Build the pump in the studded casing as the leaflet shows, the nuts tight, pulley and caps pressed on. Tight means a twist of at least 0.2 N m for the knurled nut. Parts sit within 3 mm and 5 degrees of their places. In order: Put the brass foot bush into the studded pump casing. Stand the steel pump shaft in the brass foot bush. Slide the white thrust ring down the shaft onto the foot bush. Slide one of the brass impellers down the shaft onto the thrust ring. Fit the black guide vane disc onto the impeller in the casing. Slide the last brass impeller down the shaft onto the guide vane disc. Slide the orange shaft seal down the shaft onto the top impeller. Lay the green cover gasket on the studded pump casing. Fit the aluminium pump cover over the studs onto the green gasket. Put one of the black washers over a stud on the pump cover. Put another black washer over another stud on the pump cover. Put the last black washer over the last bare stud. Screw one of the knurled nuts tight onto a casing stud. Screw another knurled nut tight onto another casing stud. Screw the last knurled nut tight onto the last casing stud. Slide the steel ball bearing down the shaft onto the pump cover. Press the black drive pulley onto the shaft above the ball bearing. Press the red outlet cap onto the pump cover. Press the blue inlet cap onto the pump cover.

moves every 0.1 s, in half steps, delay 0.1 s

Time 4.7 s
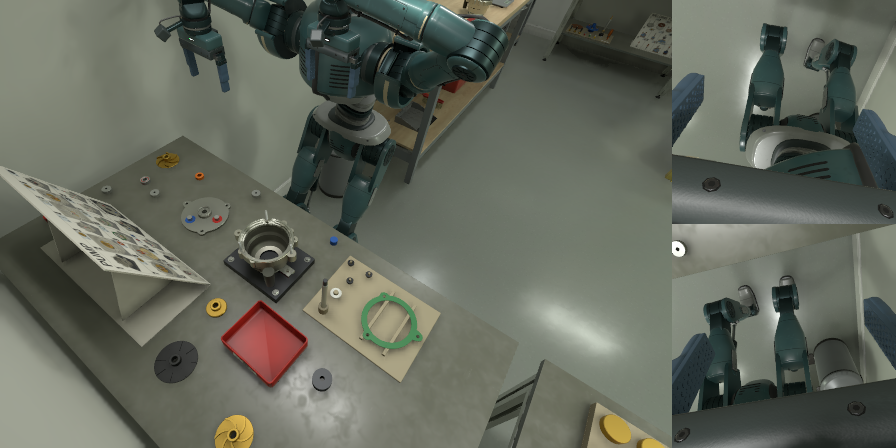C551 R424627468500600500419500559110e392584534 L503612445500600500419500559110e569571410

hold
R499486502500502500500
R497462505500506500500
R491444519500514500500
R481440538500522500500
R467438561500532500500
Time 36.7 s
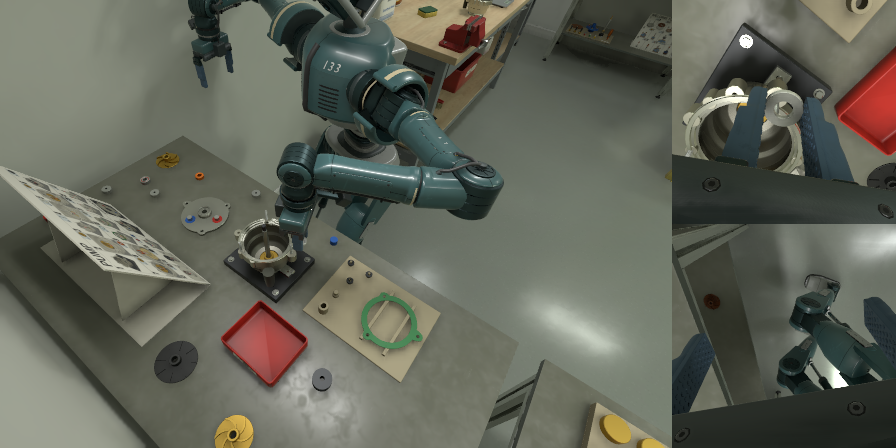C551 R413654522500600500550500586110e441606591 L488654362500600499475500403026e563603355

L431484537502512501500
L456510522502508501500
L478528510500506500500
L493524504
L498510501
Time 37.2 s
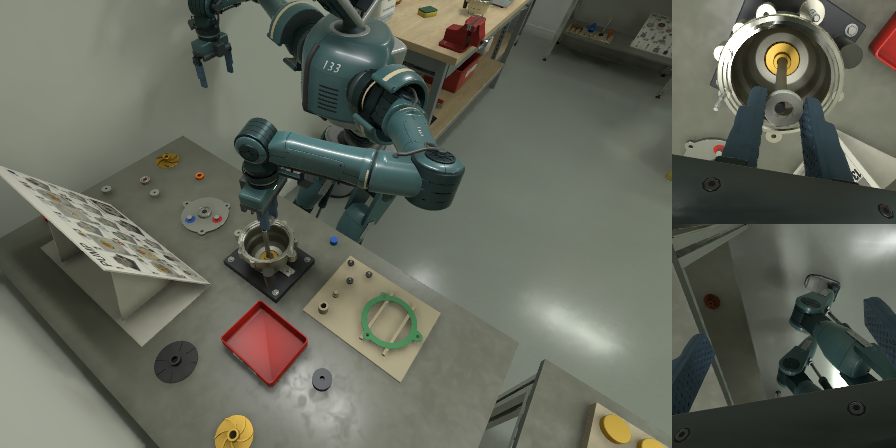C551 R413654522500600500550500587110e441606591 L472653370500600500464500407026e546598353

L500502500
hold
hold
L496502501
L492506502
L490508503
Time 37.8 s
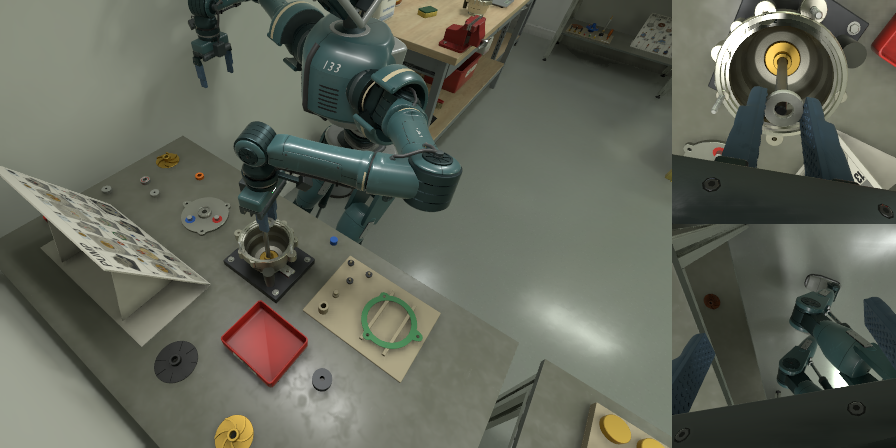C551 R413654522500600500550500586110e441606591 L472653370500600500464500407026e545598353

L490506503
L491504505
L491506505
L494508502
L498510501
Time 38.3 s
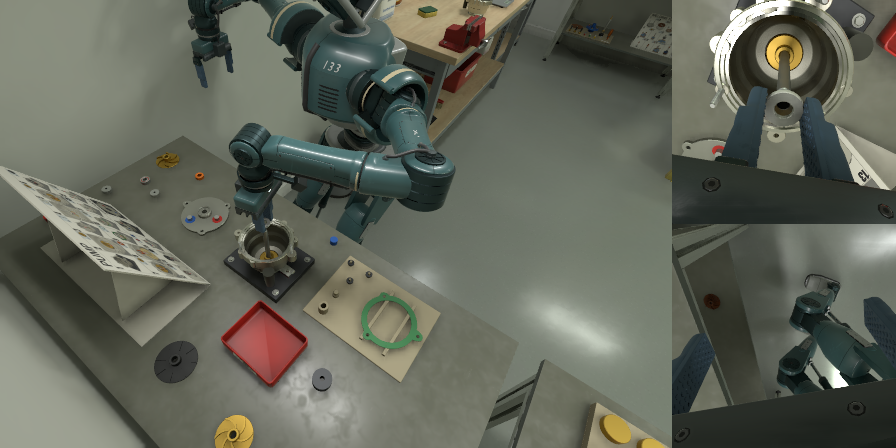C551 R413654522500600500550500586110e441606591 L470655371500600500464500407026e543598353

L500510500
L500512500
L500512500
L500510500
hold
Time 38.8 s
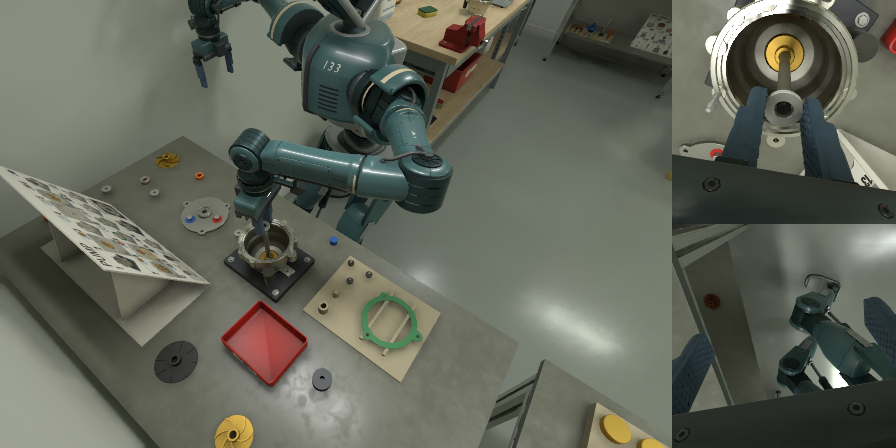C551 R413654522500600500550500586110e441606591 L469658371500600500464500407026e542600353

hold
hold
L500522500
L500546500e499508498
L502562499
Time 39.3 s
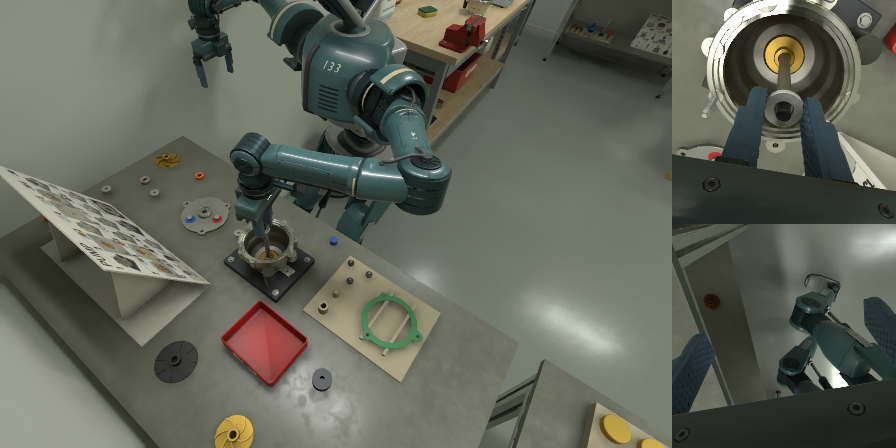C551 R413654522500600500550500586110e441606591 L469663371500600500464500407026e542601352

L499562498
L500560500
L500546500500500500512
L500526500
L500510500
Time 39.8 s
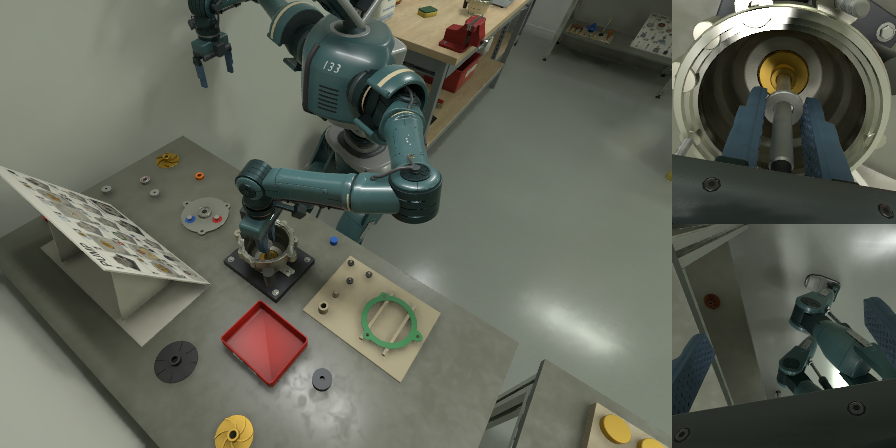C551 R413654522500600500550500586110e441606591 L469676371501600500464500407035e541605352

hold
hold
hold
L500472500
L500440500
L500408500
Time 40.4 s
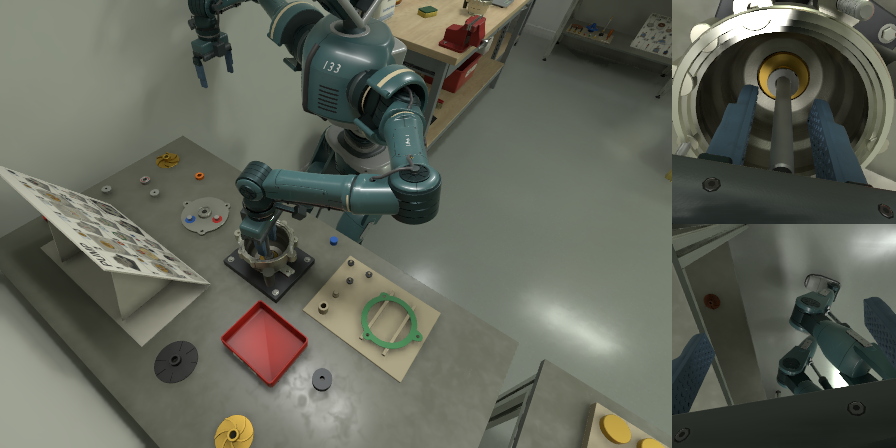C551 R413654522500600500550500586110e441606591 L469675371500600500464500407038e541605352

L502394499500498500500e512460507
L503404495500488500500
L506428490500474500500
L516468473500458500500
L525500456500444500500
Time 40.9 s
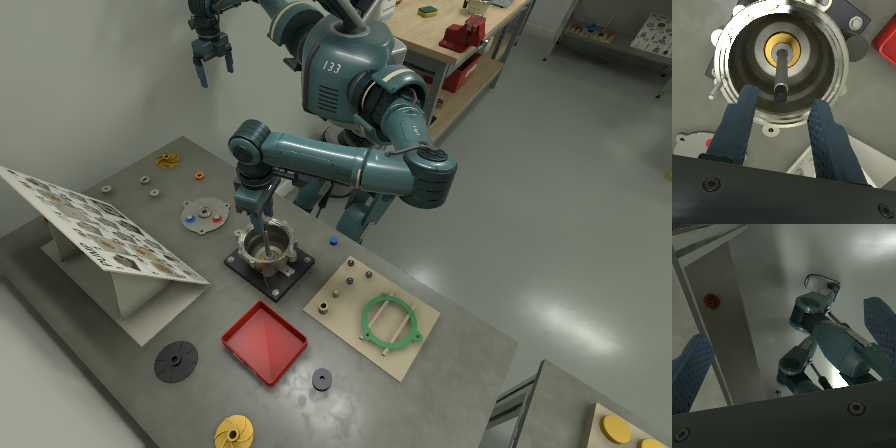C551 R413654522500600500550500586110e441606591 L470650370499600500476500403038e545597353

L531524444501428498500
L532532440502416499500
L532534442500412500500e535514501
L533532444499412498500
L529528445499412498500
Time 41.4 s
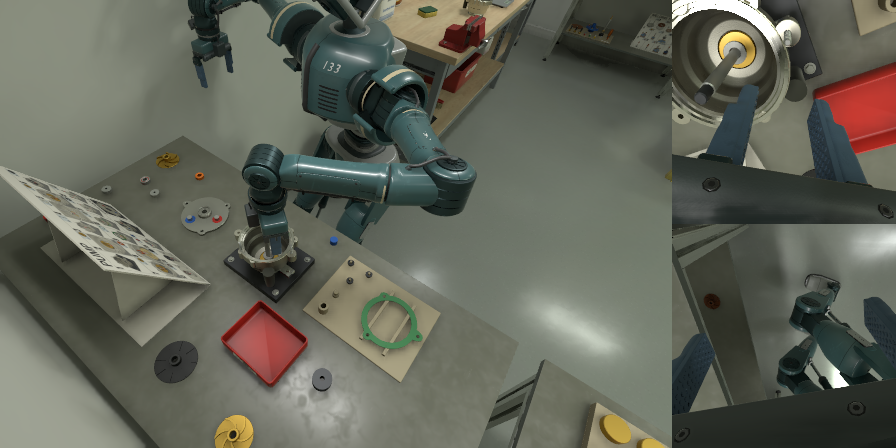C551 R413653522500600500550500586110e441606591 L479656355500600501545501411038e555601353

L529530447499410498500
L529530447498410501500
L533532444500412500500
L533534439500412500500
L534536435499414498500e518508504
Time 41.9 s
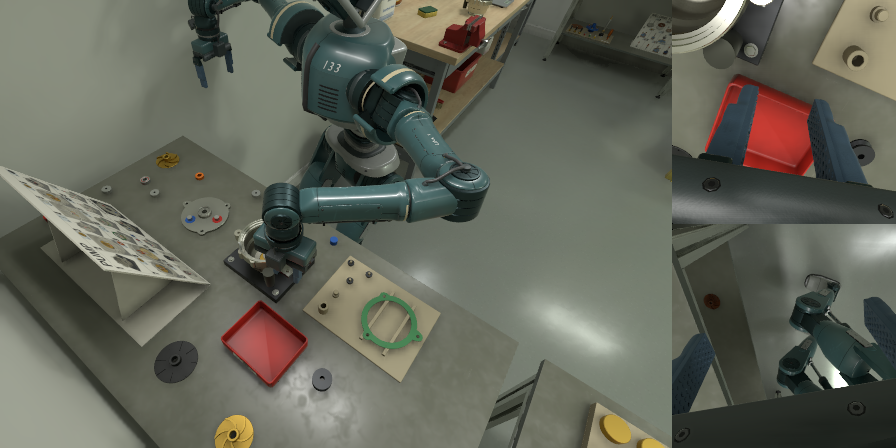C551 R413654522500600500550500587110e441606591 L487664340499600501596501471038e562606354

L533534439499428498500
L527526447500448500500
L517516471500474500500
L507506488
hold
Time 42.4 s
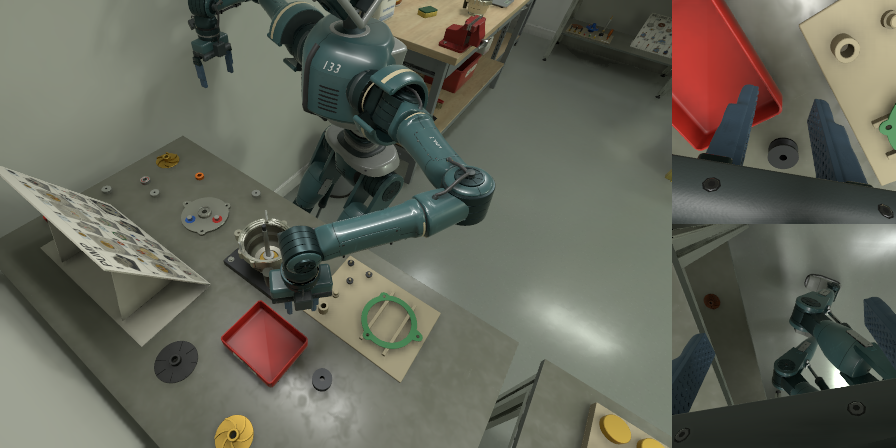C551 R413654522500600500550500586110e441606591 L493671328499600501598500518038e564607354

hold
hold
B499504493
B498510481
B497518467
L502502499500498500500 B497525456
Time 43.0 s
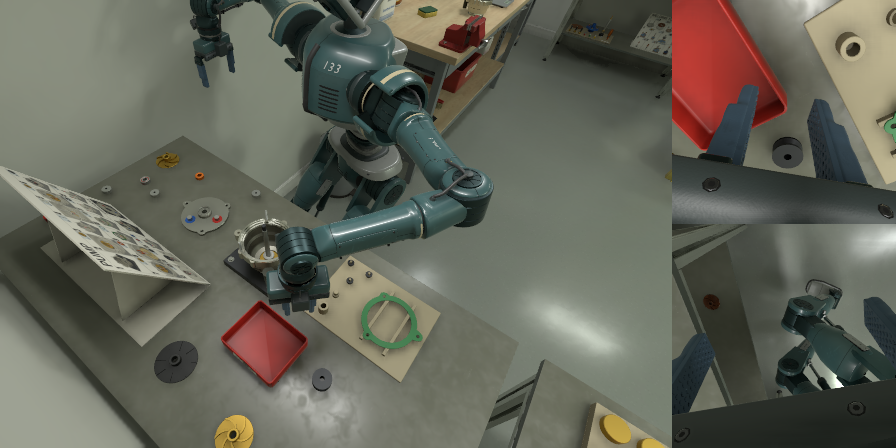C551 R416654524500600500553500585110e449606592 L490671327500600500599500514038e560607350

B497530447
L500500500500500500500 B496533442
B496535439
B496533441
B497530445
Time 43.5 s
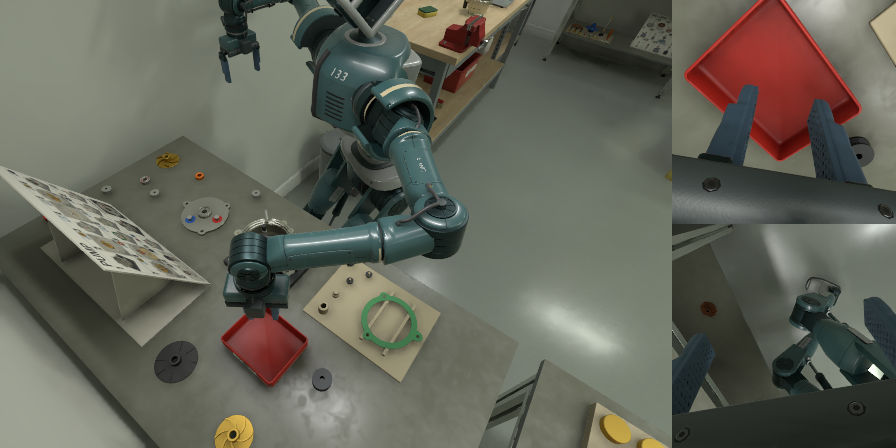C551 R437654531500600500569500572110e484606591 L470671324500600500600500494038e542607331

B497525454
B497520464
B498512478
L500500500
hold
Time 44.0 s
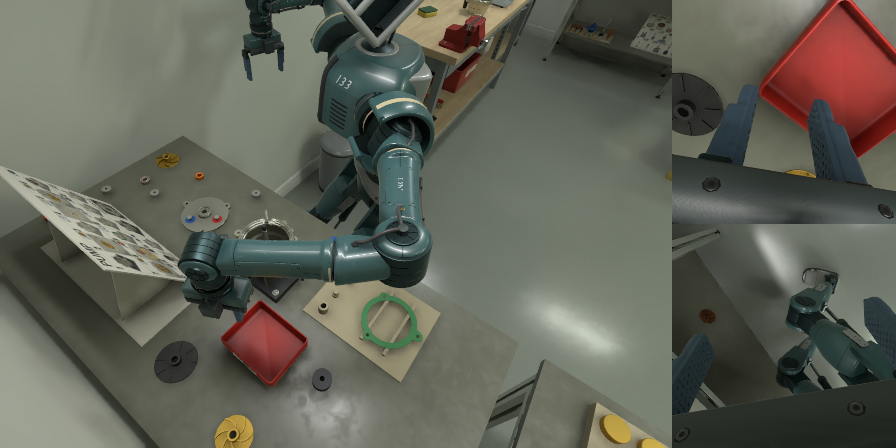C551 R451653533500600500578500562110e502606587 L456671324500600500598500481038e531607323

hold
hold
hold
hold
L500496500500500500497
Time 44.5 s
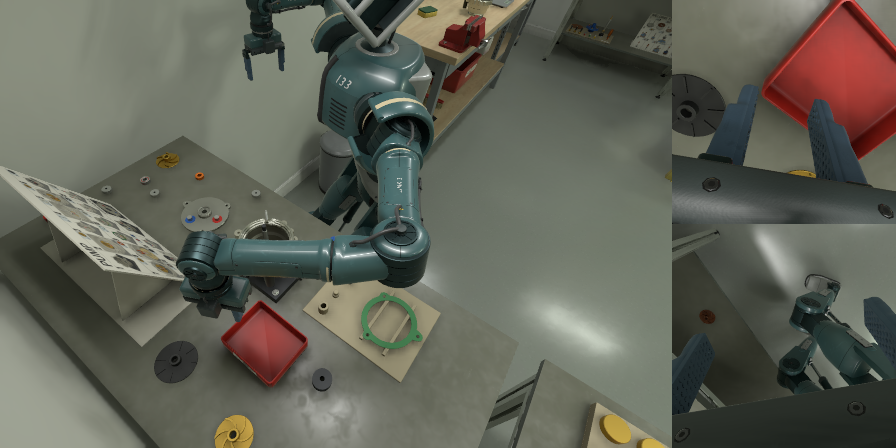C551 R451654534500600500578500563110e502606588 L456671324500600500598500481038e531607323

L501480498500496500500
L501464489500492500500
L503470472500488500500
L507490450500482500500
L512514422500470500500
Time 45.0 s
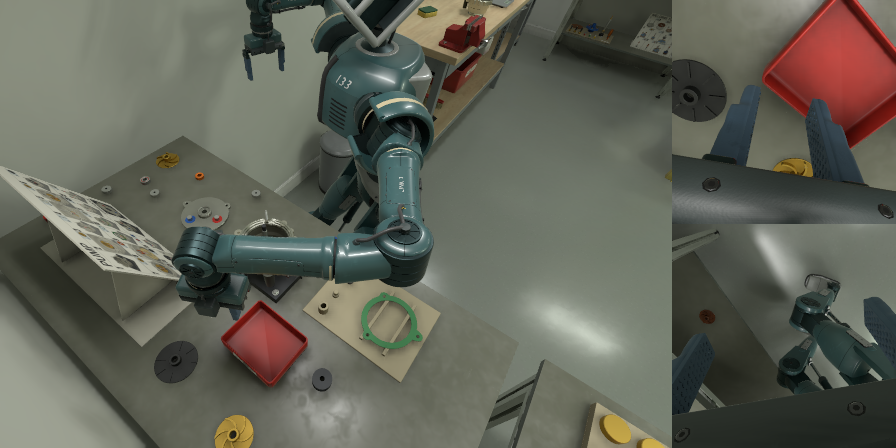C551 R451654534500600500578500562110e502606588 L457666320500600500599500488035e533607323

L514528399500460500500
L517536386499452498500
L517536384499450498500
L515536386500450500500
L514536391498454501500e452506507
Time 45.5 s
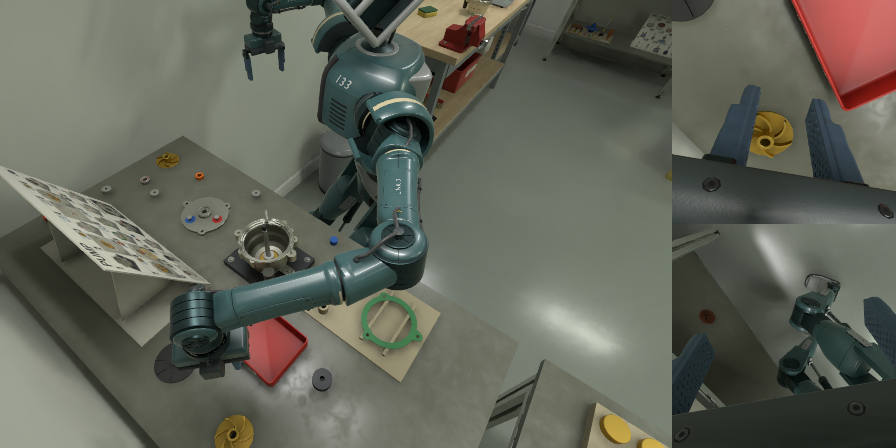C551 R451654534500600500578500562110e502606588 L461673293500600501596499527035e528610323

L513538410498464501500
L507542434498474501500
L503550464498484501500
L500552485498490501500
L501534496
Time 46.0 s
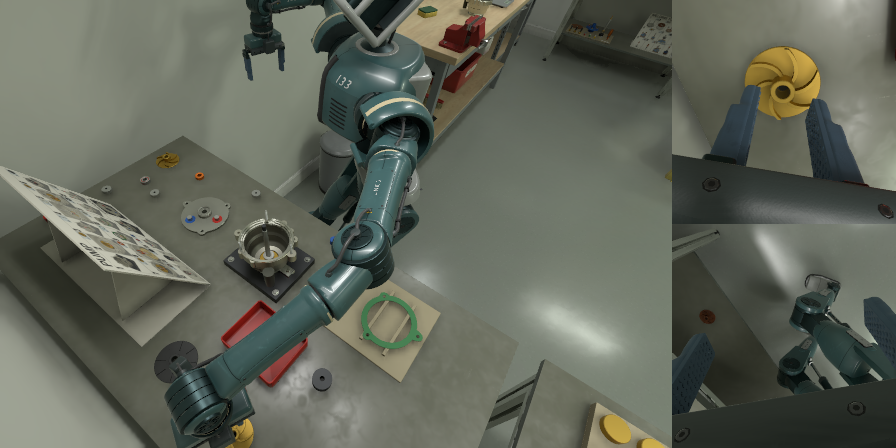C551 R451654534500600500578500562110e502606588 L464685275500600500586500551035e518615325

hold
L498500501
hold
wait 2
L502502499
L504506499
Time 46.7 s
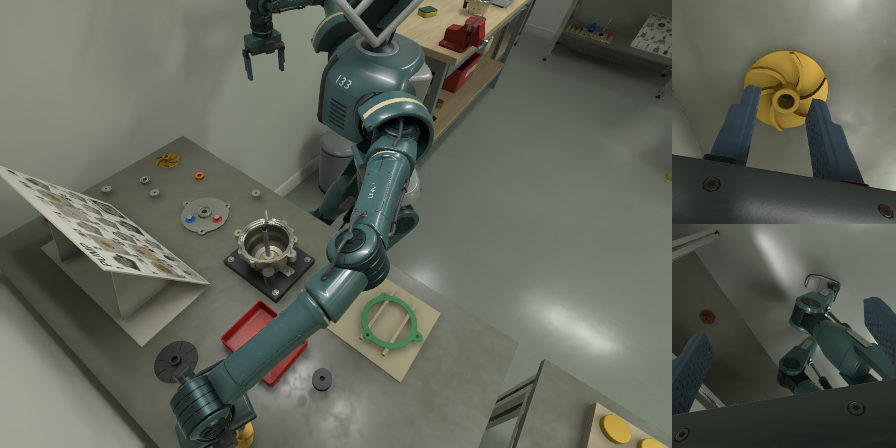C551 R451654534500600500578500562110e502606588 L464687275500600500586500552035e517615325

L504508499
L503510497
L503510497
L502510499
L500510500
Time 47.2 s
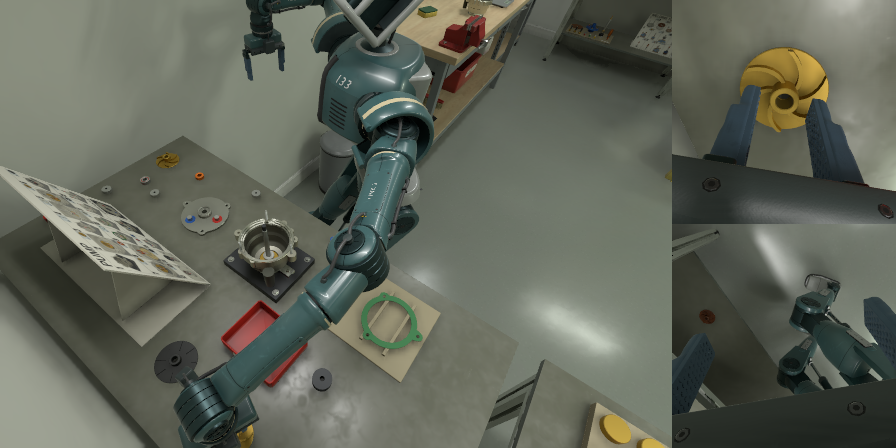C551 R451654534500600500578500562110e502606588 L464690274500600500586500551035e517616325

L500512500
L500512500
L500512500
L500508500
L500504500
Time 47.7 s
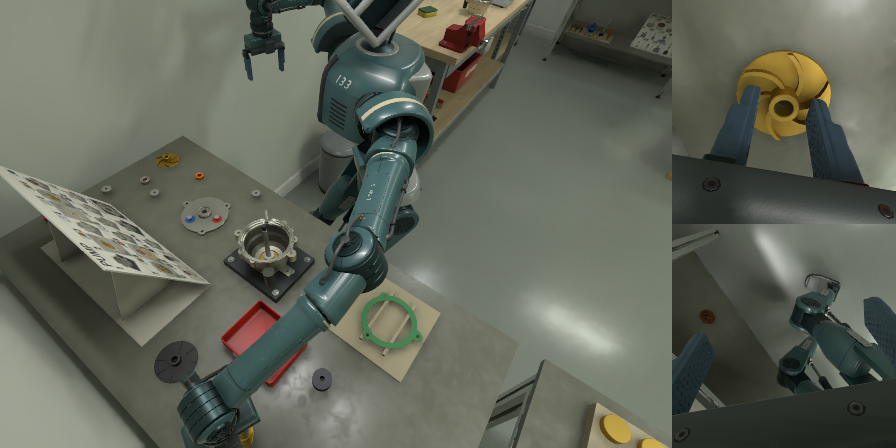C551 R451654534500600500578500562110e502606588 L465693274500600500586500552035e517618325

hold
L500500500499500498465
hold
hold
hold
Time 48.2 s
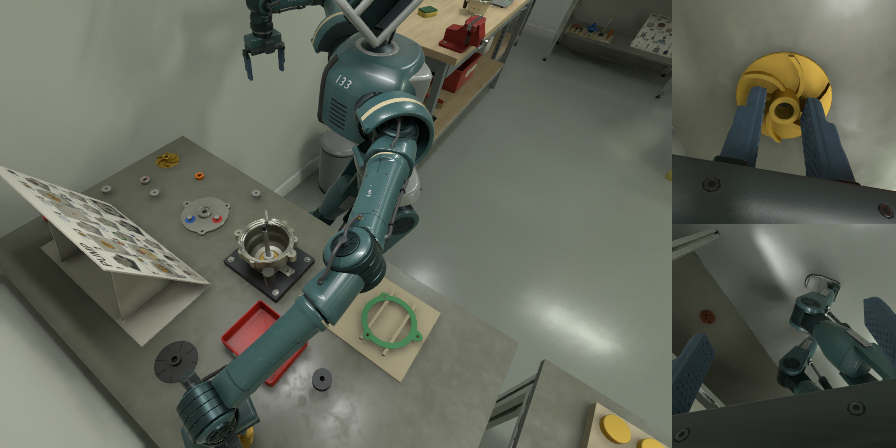C551 R451654534500600500578500562110e502606588 L465693275501600500586500552020e516618326

hold
hold
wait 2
L501474504500504500500
L502448514500510500500
L501438541501518502500
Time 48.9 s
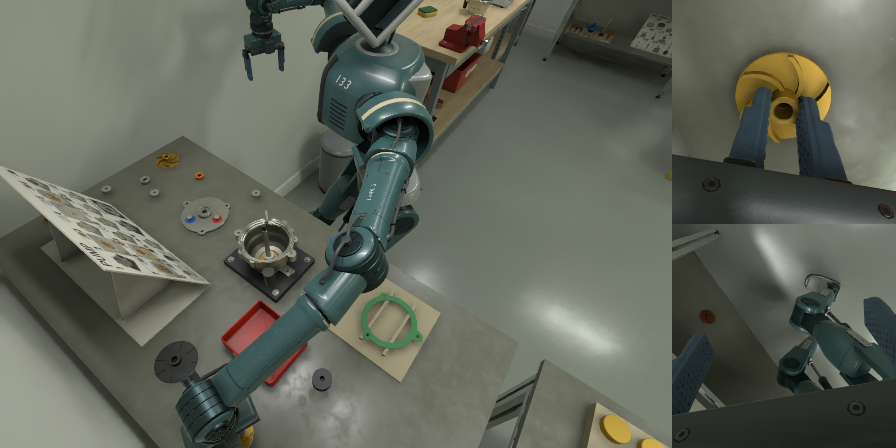C551 R450654533500600500578500562110e502606588 L465690275501600500587499550020e517617325

L503444572500524500500
L505446598500534500500
L506446616502544499500
L508446624502552499500
L506446625502554499500
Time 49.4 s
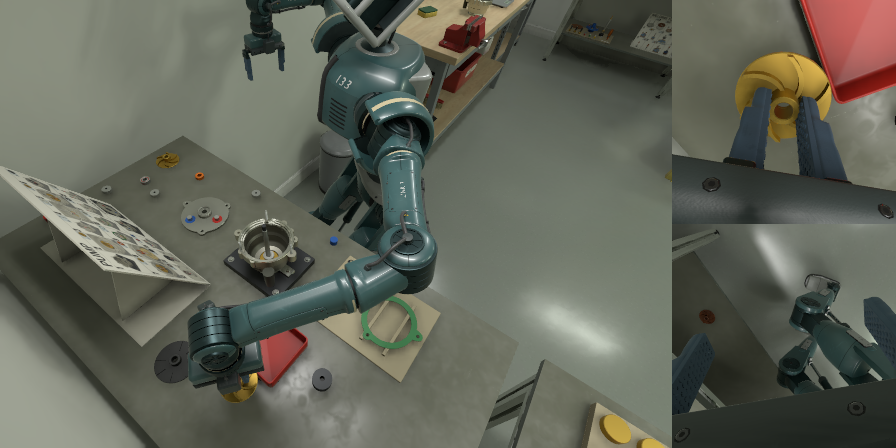C551 R451654534500600500578500562110e502606588 L466675298500600499598500522020e535611322

L506448623502558499500
L506448623502560499500
L506446625502562499500
L506446625502560499500e492484502
L507446627502558499500e480478501
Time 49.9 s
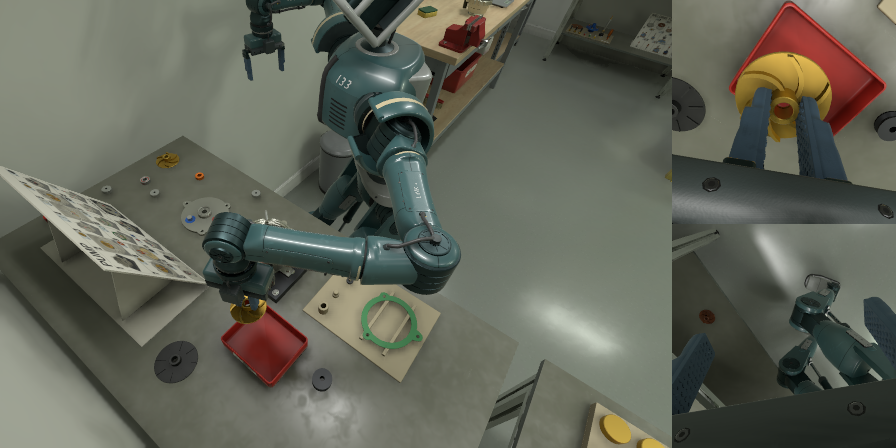C551 R451654534500600500578500562110e502606588 L467660333500600499594500465020e542610322

L506446625502556499500e471474501
L507446627502554499500e460466505
L506450623502548499500e451456509
L505460604501536498500e451460509
L504474584501526498500
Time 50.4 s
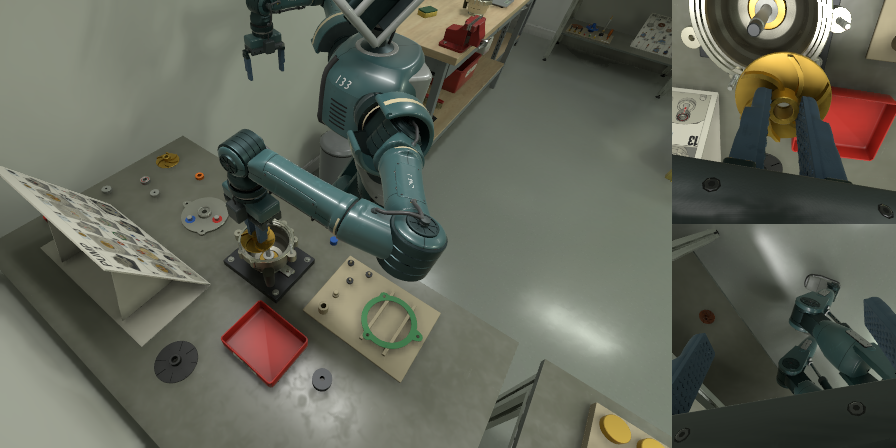C551 R451654534500600500578500562110e502606588 L469647364500600499570500429020e532601324

L502502555502518499500
L500526531502512499500
L499524511
L501508504500502500500
hold
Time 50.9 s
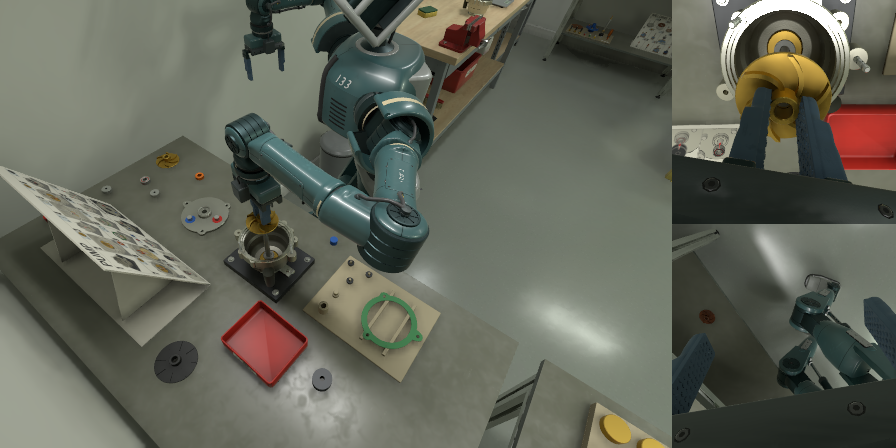C551 R451654533500600500578500562110e502606588 L469650372500600500563500422020e528600324

L500498500
hold
hold
L500502500
L498504499
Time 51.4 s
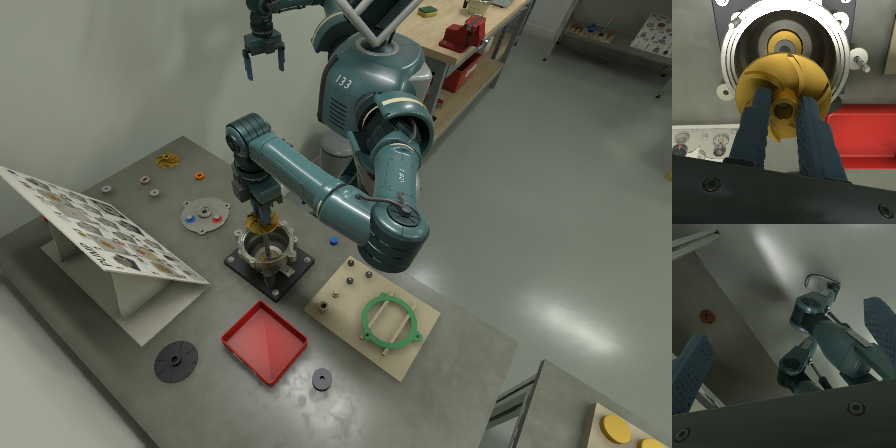C551 R451654534500600500578500562110e502606588 L469650372500600500563500422020e528600324

L498506499
L498508499
L499508498
L500510500
L500510500
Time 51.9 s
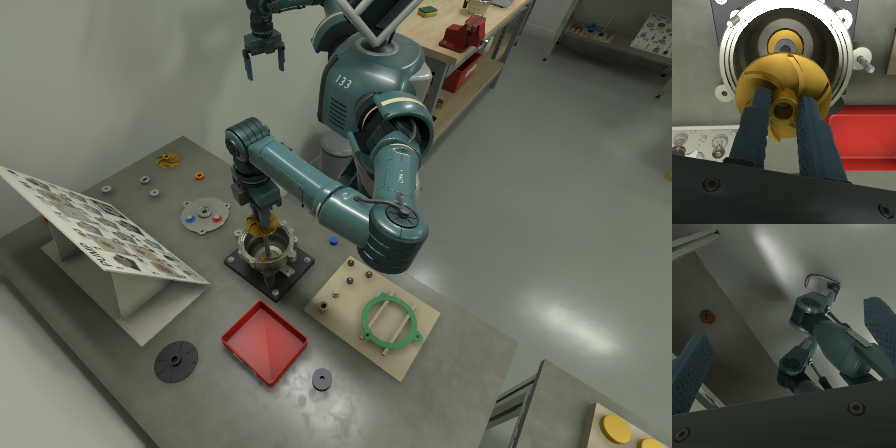C551 R451654534500600500578500562110e502606588 L469652371500600500563500422020e528600324

L500510500
L502510499
L502514499
hold
L499500498
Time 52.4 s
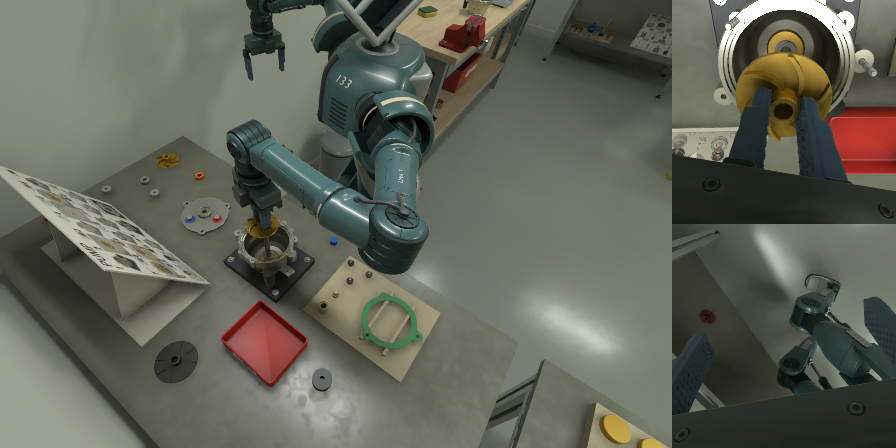C551 R451654534500600500578500562110e502606588 L469653372500600500563500422020e528601324

hold
hold
hold
hold
hold
hold
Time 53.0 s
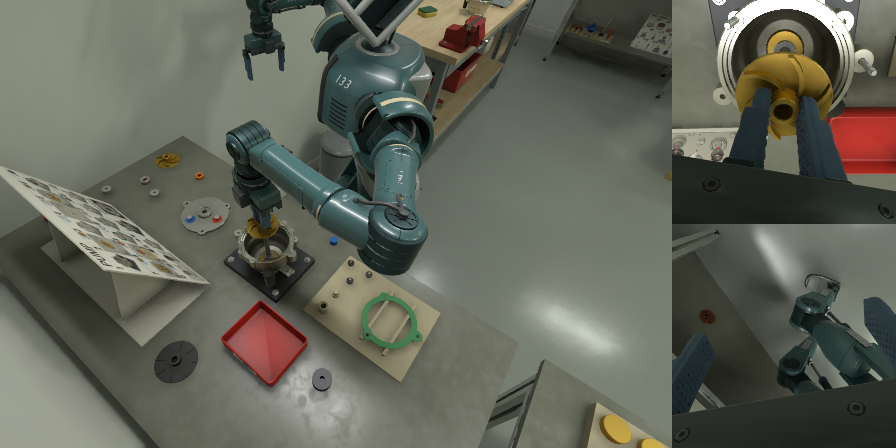C551 R451654534500600500578500562110e502606588 L469653371500600500563500422020e528601324

L500500500
L498504501
L500506500
L500506500
L501504502
L501504502
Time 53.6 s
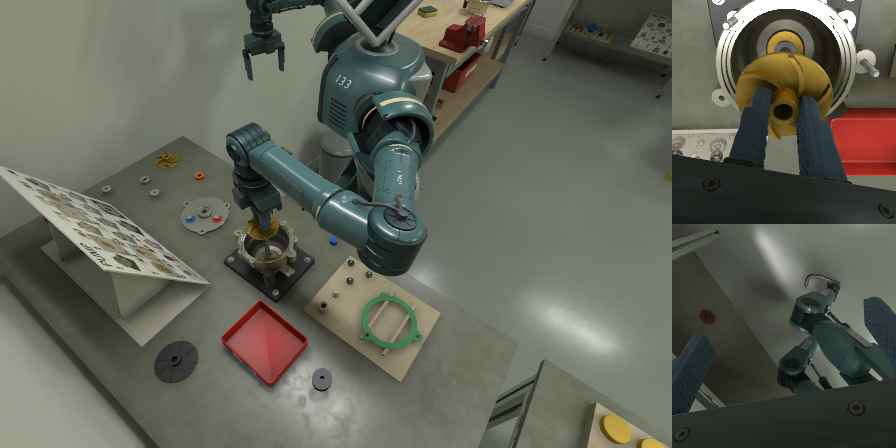C551 R451654534500600500578500562110e502606588 L468655371500600500563500422020e527601324

L500506500
L500506500
L500504500
L500504500
L500506500
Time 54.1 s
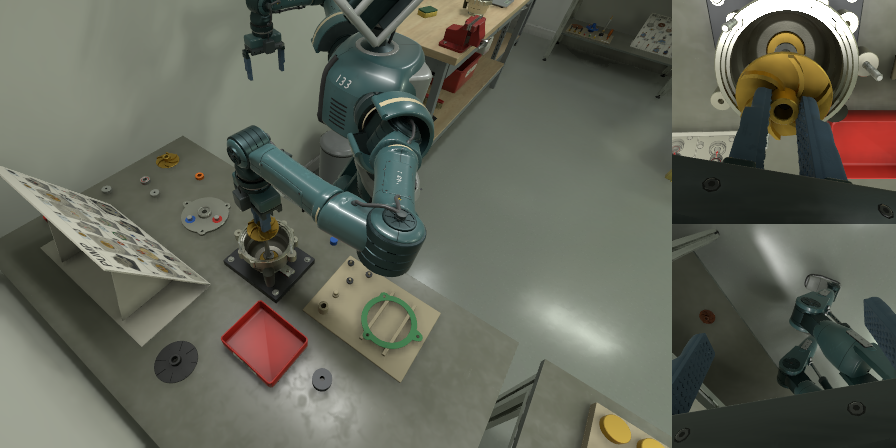C551 R451654534500600500578500562110e502606588 L468656372500600500563500422020e527602324

L500506500
L500504500
L500504500
L500504500
L500506500
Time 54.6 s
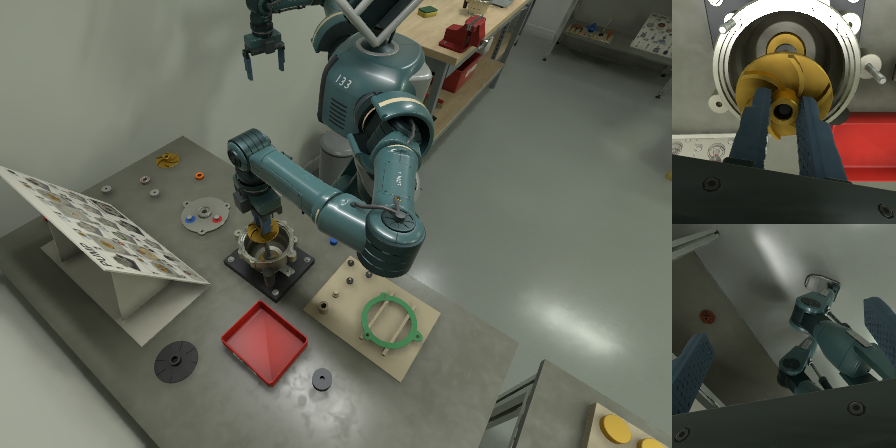C551 R451654534500600500578500562110e502606588 L468658372500600500563500422020e527602324

L500506500
L500504500
L500504500
L500506500
L500506500
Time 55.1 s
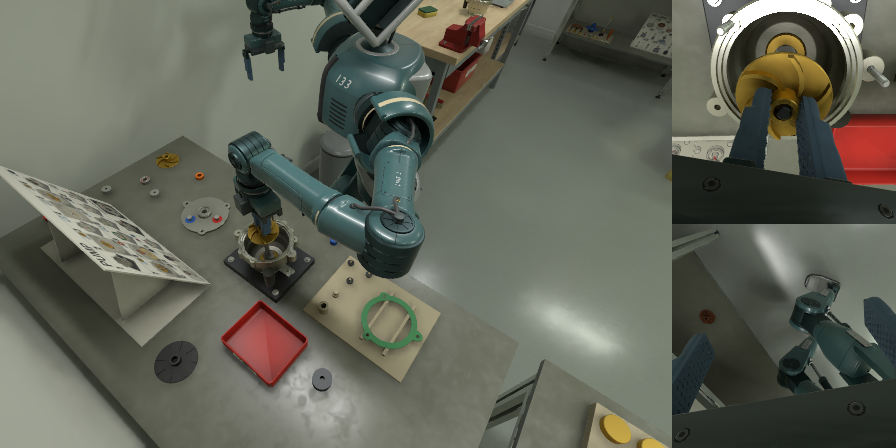C551 R451654534500600500578500562110e502606588 L468659372500600500563500422020e527603324

L500504500
L500504500
L500506500
L500506500
L500504500
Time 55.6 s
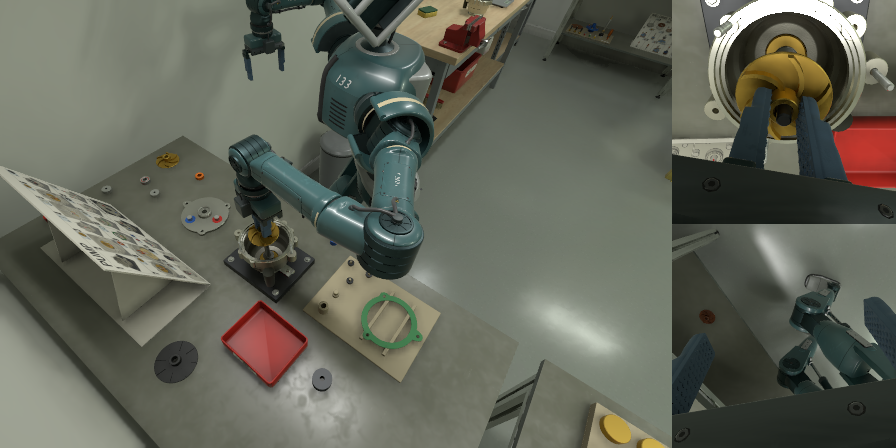C551 R451654534500600500578500562110e502606588 L468661371500600500563500422020e527603324

L500504500
L500506500
L500506500
L500504500
L500504500
